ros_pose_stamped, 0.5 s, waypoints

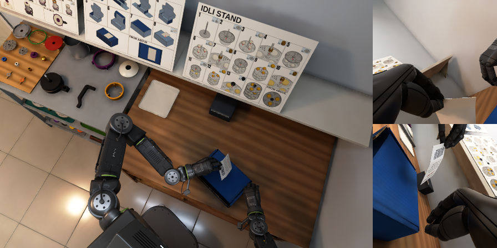R 532 -127 920, 56 14 -81, 36 85 39, 1, tips 13 32 105, 17 46 105, 4 45 105, -11 43 103, -24 45 92. L 485 31 998, 69 -38 -62, -54 30 -79, 0, tips 12 -34 104, 18 -42 105, 3 -47 105, -11 -39 102, -23 -41 92. Base. Camera 223 -40 2122, 25 26 -93, 71 -71 0
right_pose: {position: {x: 0.5320, y: -0.1274, z: 0.9198}, orientation: {x: 0.236, y: 0.923, z: 0.142, w: 0.269}}
right_gripper: {position: 0.0007}
right_thumb: {thumb_x: 0.0126, thumb_y: 0.0320, thumb_z: 0.1047}
right_index: {index_x: 0.0174, index_y: 0.0456, index_z: 0.1053}
right_middle: {middle_x: 0.0037, middle_y: 0.0450, middle_z: 0.1053}
right_ring: {ring_x: -0.0108, ring_y: 0.0432, ring_z: 0.1025}
right_little: {little_x: -0.0238, little_y: 0.0448, little_z: 0.0920}
left_pose: {position: {x: 0.4848, y: 0.0309, z: 0.9983}, orientation: {x: -0.454, y: 0.777, z: -0.376, w: 0.221}}
left_gripper: {position: 0.0000}
left_thumb: {thumb_x: 0.0118, thumb_y: -0.0338, thumb_z: 0.1037}
left_index: {index_x: 0.0176, index_y: -0.0416, index_z: 0.1046}
left_middle: {middle_x: 0.0030, middle_y: -0.0467, middle_z: 0.1051}
left_ring: {ring_x: -0.0105, ring_y: -0.0390, ring_z: 0.1022}
left_little: {little_x: -0.0227, little_y: -0.0408, little_z: 0.0916}
base: {forward: 0.0000, left: 0.0000, turn_left: 0.000}

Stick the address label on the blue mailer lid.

right_pose: {position: {x: 0.5318, y: -0.1284, z: 0.9194}, orientation: {x: 0.236, y: 0.923, z: 0.142, w: 0.270}}
right_gripper: {position: 0.0000}
right_thumb: {thumb_x: 0.0139, thumb_y: 0.0485, thumb_z: 0.0993}
right_index: {index_x: 0.0165, index_y: 0.0355, index_z: 0.1027}
right_middle: {middle_x: 0.0037, middle_y: 0.0382, middle_z: 0.1032}
right_ring: {ring_x: -0.0107, ring_y: 0.0425, ring_z: 0.1024}
right_little: {little_x: -0.0236, little_y: 0.0442, little_z: 0.0919}
left_pose: {position: {x: 0.4812, y: -0.0322, z: 0.9950}, orientation: {x: -0.453, y: 0.777, z: -0.377, w: 0.220}}
left_thumb: {thumb_x: 0.0130, thumb_y: -0.0391, thumb_z: 0.1020}
left_index: {index_x: 0.0168, index_y: -0.0366, index_z: 0.1026}
left_middle: {middle_x: 0.0031, middle_y: -0.0454, middle_z: 0.1041}
left_ring: {ring_x: -0.0105, ring_y: -0.0389, ring_z: 0.1022}
left_little: {little_x: -0.0227, little_y: -0.0413, little_z: 0.0916}
base: {forward: -0.0002, left: 0.0000, turn_left: 0.000}
